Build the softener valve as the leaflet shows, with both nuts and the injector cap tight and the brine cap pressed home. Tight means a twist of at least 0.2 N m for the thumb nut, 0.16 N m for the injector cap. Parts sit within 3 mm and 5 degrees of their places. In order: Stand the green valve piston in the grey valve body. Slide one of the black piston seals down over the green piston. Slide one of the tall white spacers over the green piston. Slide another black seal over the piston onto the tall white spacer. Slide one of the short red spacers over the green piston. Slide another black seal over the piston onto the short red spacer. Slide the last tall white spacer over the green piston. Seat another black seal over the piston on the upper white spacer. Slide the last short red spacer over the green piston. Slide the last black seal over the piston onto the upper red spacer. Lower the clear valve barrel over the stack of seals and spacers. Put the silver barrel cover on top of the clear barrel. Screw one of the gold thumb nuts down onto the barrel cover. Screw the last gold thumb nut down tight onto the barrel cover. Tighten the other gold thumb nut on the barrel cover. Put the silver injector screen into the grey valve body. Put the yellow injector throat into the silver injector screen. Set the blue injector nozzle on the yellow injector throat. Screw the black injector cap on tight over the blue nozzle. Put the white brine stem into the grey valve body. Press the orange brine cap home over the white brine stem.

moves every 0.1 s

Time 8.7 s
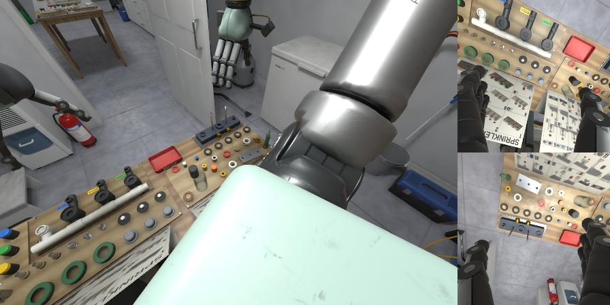C552 R503560377500600500446500416126t500425645i523574647m500574647r477574647e564489333 L401565316500600500554500584126t500576645i523426647m500426647r477426647e424498243

R500499498 L501499498
R501500498500497500500e497497498
R501502498500493500500e496493494
R501505497500488500500e496491491
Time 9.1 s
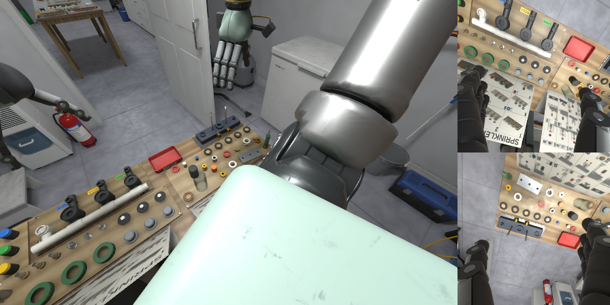C552 R503561377500600499450500413126t500425645i523574647m500574647r477574647e563487331 L401565316500600500554500584126t500576645i523426647m500426647r477426647e424498243

R501507496500485500500
R501508495500483500500
R501508496501482501500e501500499
R501507497501482500500
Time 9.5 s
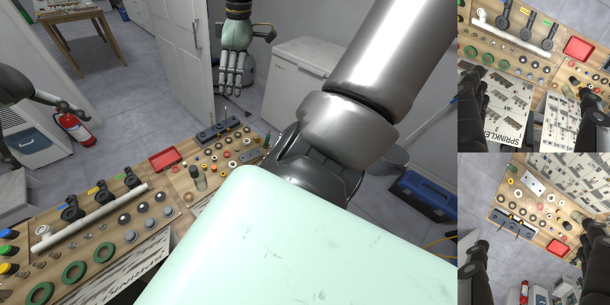C552 R504565376500600500477500403126t500425645i523574647m500574647r477574647e563486329 L401565316500600500554500584126t500576645i523426647m500426647r477426647e424498243

R501507496500482500500
R500507496500482500500 L500500497
R500507496500483500500
R501507496500483500500
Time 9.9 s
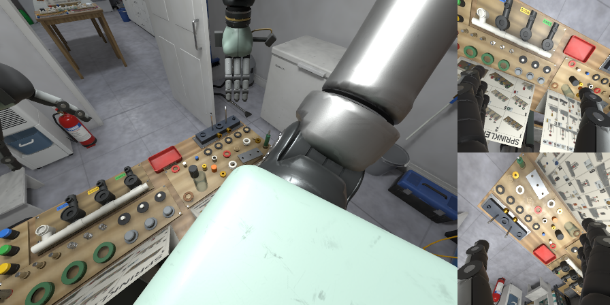C552 R503569375500600500504500400126t500425645i523574647m500574647r477574647e564486329 L401566316500600500554500584126t500576645i523426647m500426647r477426647e424498243

R502508496500482501500
R502508496500482501500
R501507496500483500500 L501499498
R501507496501483500500
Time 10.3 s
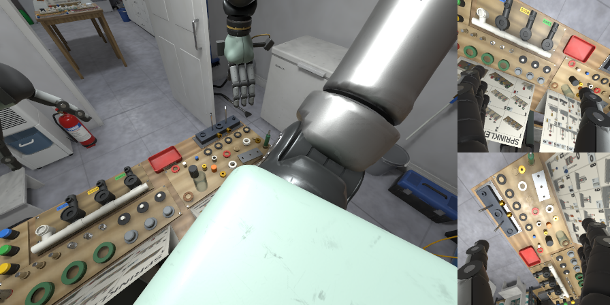C552 R504573374500600499530499405126t500425645i523574647m500574647r477574647e565487329 L401565316500600500554500584126t500576645i523426647m500426647r477426647e424498243

R501508496501483500500e502505505
R501508497500482500500e504510511
R501508497500482500500
R501508497500483500500
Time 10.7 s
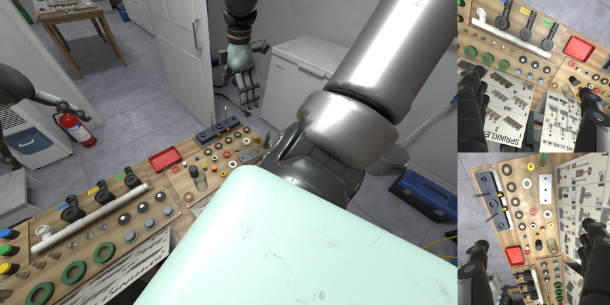C552 R504577373500600500555500416126t500425645i523574647m500574647r477574647e567490332 L401566316500600500554500584126t500576645i523426647m500426647r477426647e424498243

R501507496500483500500
R501507495500482500500
R502507495500482500500
R502507496501483500500
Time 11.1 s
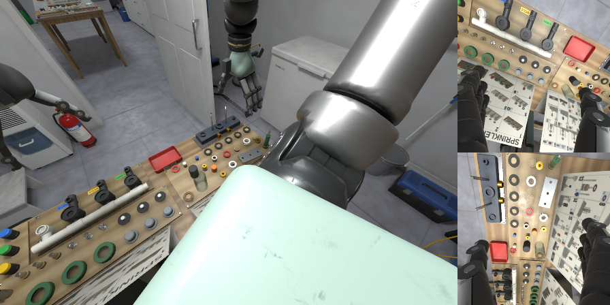C552 R505580372500600500575500434126t500425645i523574647m500574647r477574647e567490332 L401566316500600500554500584126t500576645i523426647m500426647r477426647e424498243

R503507496501483500500
R504510495499482500500
R505512494496483500500
R506513493495484500500
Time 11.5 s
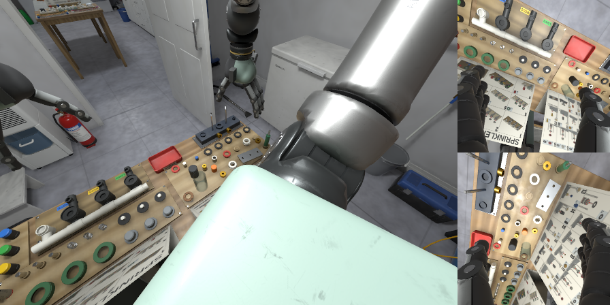C552 R506585371501600496590498456126t500425645i523574647m500574647r477574647e568491333 L401565316500600500554500584126t500576645i523426647m500426647r477426647e424498244

R507514493495483500500
R507514492495483500500
R507514491495483500500
R508514491495483500500
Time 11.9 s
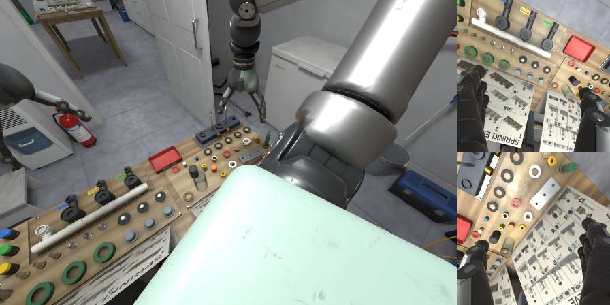C552 R509592367503599489598495481126t500425645i523574647m500574647r477574647e568493335 L401566316500600500554500584126t500576645i523426647m500426647r477426647e424498243

R509514491495483499500
R509514491495484499500
R508514492495484500500
R508514492495483500500
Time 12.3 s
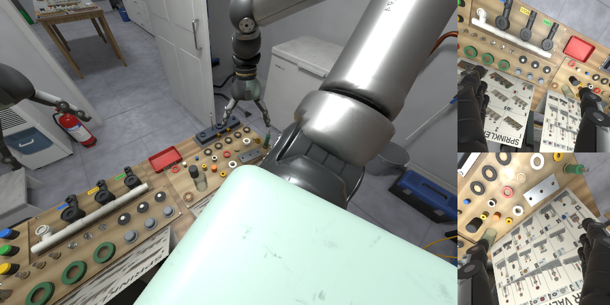C552 R513599364507598482600494507126t500425645i523574647m500574647r477574647e566494337 L401566316500600500554500584126t500576645i523426647m500426647r477426647e424498243

R508515492495483500500
R507514492495483500500
R507513491495484500500
R508514490495483500500
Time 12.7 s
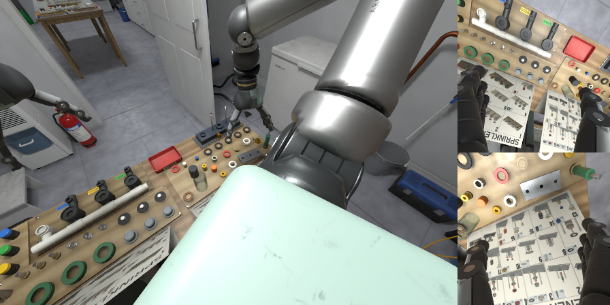C552 R516605361512596477594496533126t500425645i523574647m500574647r477574647e563495341 L401566316500600500554500584126t500576645i523426647m500426647r477426647e424498243

R509514491496483500500
R509513491495483499500
R509513491495484499500
R507512493496486500500
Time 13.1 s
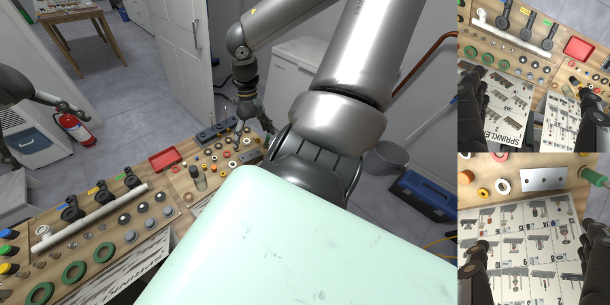C552 R520612358520594474583498556126t500425645i523574647m500574647r477574647e559496344 L401565316500600500554500584126t500576645i523426647m500426647r477426647e424498243

R505508495497490500500
R503504496499495500500
R501501498500498500500
hold
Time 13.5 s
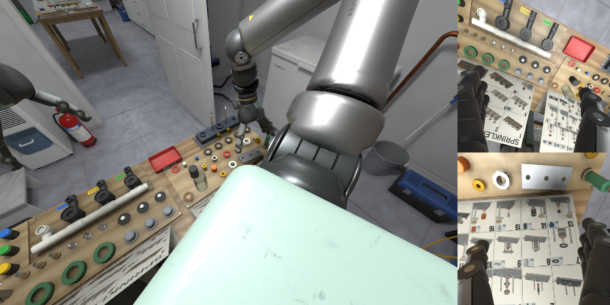C552 R521614357522594473579500562126t500425645i523574647m500574647r477574647e557497346 L401565316500600500554500584126t500576645i523426647m500426647r477426647e424498243

hold
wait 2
R501498498
R501498497
hold
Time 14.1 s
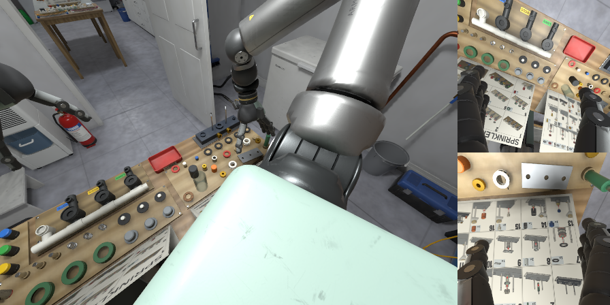C552 R521613357522594473579500562126t500425645i523574647m500574647r477574647e557496346 L401566316500600500554500584126t500576645i523426647m500426647r477426647e424498243

hold
R499499498
R494499493
R488499488
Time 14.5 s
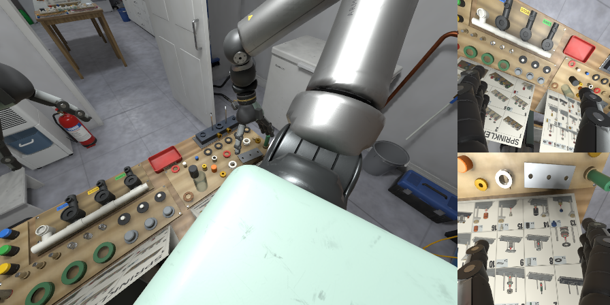C552 R520613356522594473579500562126t500425645i523574647m500574647r477574647e557497346 L401565316500600500554500584126t500576645i523426647m500426647r477426647e424498243

R481499483
R477499480
R475499479
R475499480
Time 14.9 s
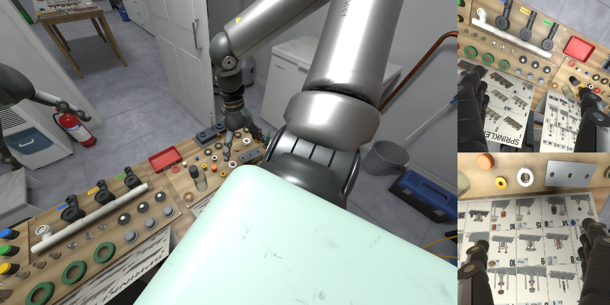C552 R511613348522594474579499562126t500425645i523574647m500574647r477574647e553498349 L401566316500600500554500584126t500576645i523426647m500426647r477426647e424498243

R481499483
R488499489
R495499494
R499499497
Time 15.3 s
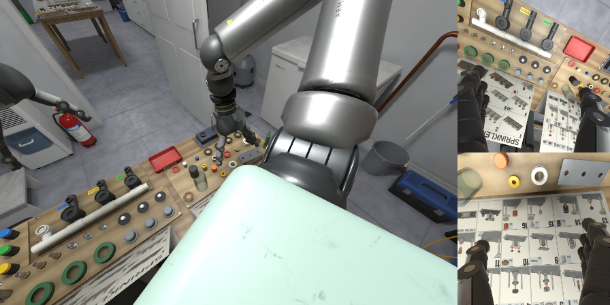C552 R505613344522594473579499562126t500425645i523574647m500574647r477574647e549499351 L401566316500600500554500584126t500576645i523426647m500426647r477426647e424498243

hold
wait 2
Ri500505498r500505498
Ri500514493r500514493
Ri500523487r500523487
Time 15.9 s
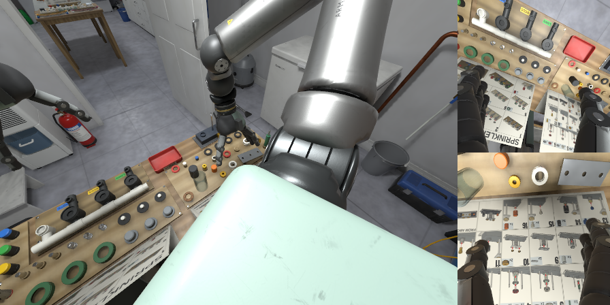C552 R505613344522594473579500562126t500425645i523581643m500574647r477581643e549499351 L401566316500600500554500584126t500576645i523426647m500426647r477426647e424498243

hold
Ri500513491r500513491
Ri500510492r500510492
hold
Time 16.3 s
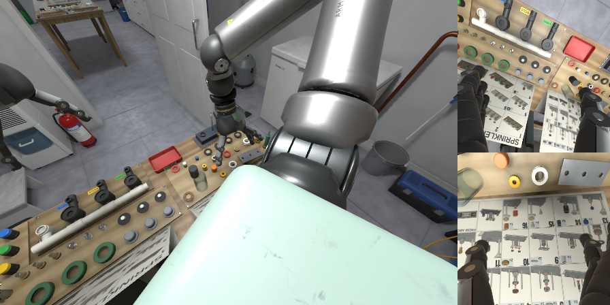C552 R505613344521594473579500562126t500424645i523599632m500574647r477599632e549499351 L401566316500600500554500584126t500576645i523426647m500426647r477426647e424498243

hold
R505498505502504501500t500502500m500499500
R510496513503509502500t500505500m500495500
R514493519505513502500t500508500m500492500
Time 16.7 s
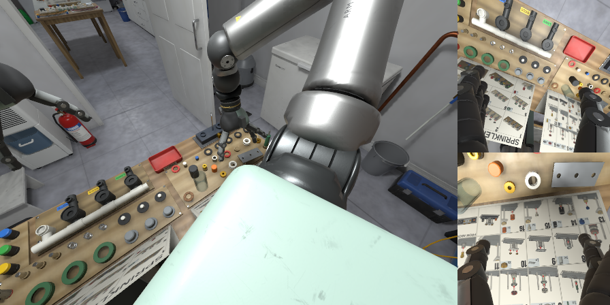C552 R507612348517595474584499554125t500428645i523602629m500570647r477602629e554499350 L401566316500600500554500584126t500576645i523426647m500426647r477426647e424498243

R517492523506516502500t500510500m500490500
R518492524506517502500t500511500m500489500
R518492524507517502500t500509500m500489500
R518493524507517502500t500507499m500489499
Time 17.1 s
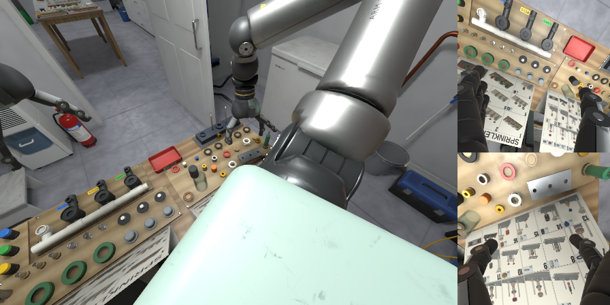C552 R515609359508598480595499530101t500439646i523602629m500557647r477602629e565499343 L401566316500600500554500584126t500576645i523426647m500426647r477426647e424498243

R519495523507516502500t500506499m500489499
R520498522506516502500t500506500m500489500
R522500522506517501500t500507500m500489500
R524503520506517500500t500508500m500489500
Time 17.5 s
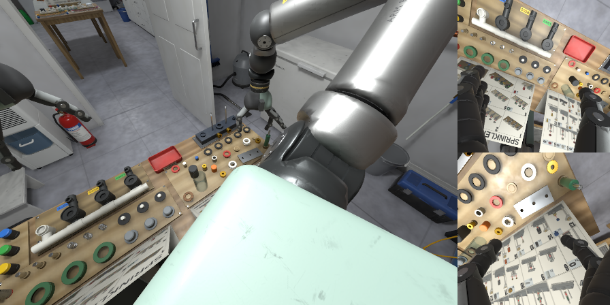C552 R524609370501599488600499505082t500445645i523602629m500545647r477602629e573499337 L401566316500600500554500584126t500576645i523426647m500426647r477426647e424498243

R525505519505517499500t500509500m500488500
R526507517505518499500t500509500m500488500
R527509516506518499500t500509500m500495500
R527509515506517499500t500509500m500495500
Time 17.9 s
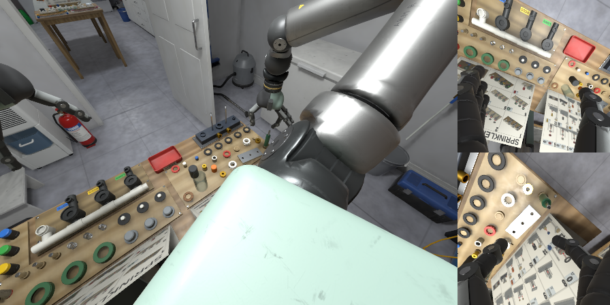C552 R535613378500600495598499478062t500454645i523602629m500534646r477602629e578501333 L401566316500600500554500584126t500576645i523426647m500426647r477426647e424498243

R525508514505516499500t500509500m500497500
R521506511504513499500t500509500
R514503506503509500500t500510500m500498500
R508501502t500506499i500499501m500489498r500499501
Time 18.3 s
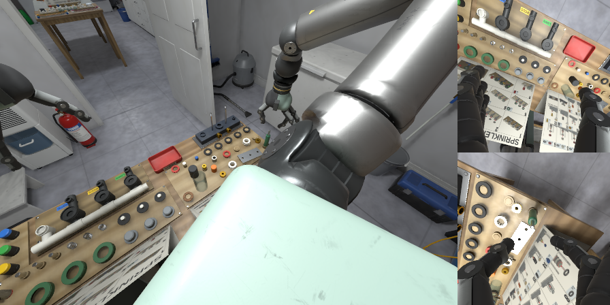C552 R543616383500600500592500461049t500464645i523602629m500531647r477602629e581502331 L401566316500600500554500584126t500576645i523426647m500426647r477426647e424498243

Rt500501500i500501500m500499500r500501500
Rt500502499
Rt500502500
R500500498t500502500m500499500
